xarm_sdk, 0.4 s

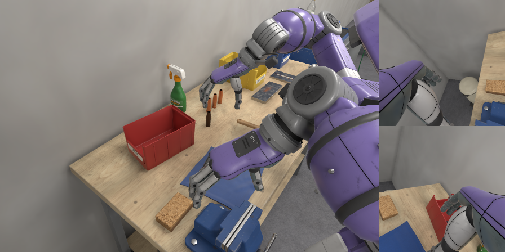R 405 -306 294, 2 5 -100, 98 -20 1, 80, tips 15 1 125, 21 95 126, 4 97 125, -12 97 122. L 464 22 327, 0 0 -100, -100 0 0, 96, tips 15 12 123, 21 -106 124, 4 -106 125, -13 -107 122. Camera 563 301 698, -8 -78 -62, -99 10 0
right.set_servo_cartesian([405.4, -305.5, 294.2, 179.3, -3.2, 78.4])
right.set_gripper_position(709)
right.move_thumb(15.0, 0.6, 125.2)
right.move_index(21.0, 94.7, 126.1)
right.move_middle(4.0, 96.6, 125.3)
right.move_ring(-12.5, 96.8, 121.7)
left.set_servo_cartesian([464.0, 22.1, 327.4, -179.9, -0.2, -90.0])
left.set_gripper_position(850)
left.move_thumb(15.1, 12.0, 123.1)
left.move_index(21.1, -105.7, 124.2)
left.move_middle(4.0, -106.2, 125.3)
left.move_ring(-12.5, -106.9, 121.5)

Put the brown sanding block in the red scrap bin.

right.set_servo_cartesian([463.2, -246.4, 236.5, 178.7, -7.6, 67.6])
right.set_gripper_position(726)
right.move_thumb(15.1, -2.0, 124.8)
right.move_index(21.0, 94.8, 125.4)
right.move_middle(4.0, 94.6, 125.3)
right.move_ring(-12.5, 95.9, 121.7)
left.set_servo_cartesian([464.4, 22.5, 327.3, -180.0, 0.0, -90.0])
